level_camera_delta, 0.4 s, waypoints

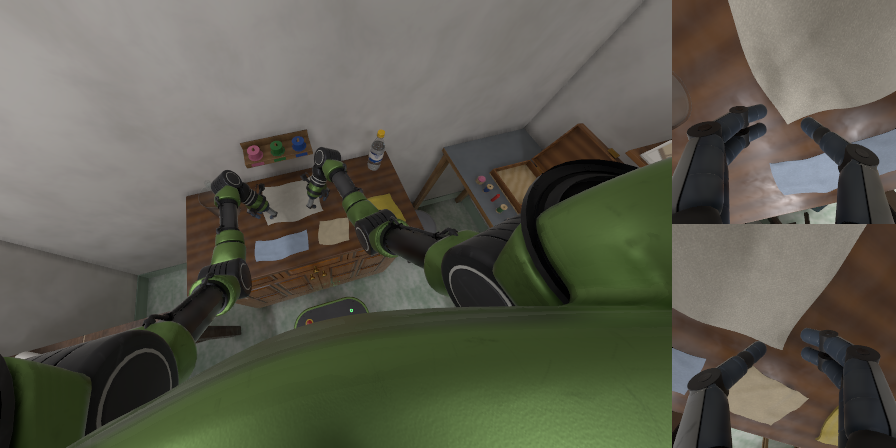R -76 851 496, -1 100 7, 62 -4 79, 38, tips 0 -28 145, 12 27 146, -12 26 146. L -300 851 428, -2 100 6, 97 4 -23, 37, tips 0 27 145, 12 -27 146, -12 -27 146. Base. Camera 1052, 0 91 41, 100 0 0

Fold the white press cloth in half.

R500535500494501497494t500504500i500496500m500497500 L501536500493500500494t500496500i500503500m500503500 B500500500
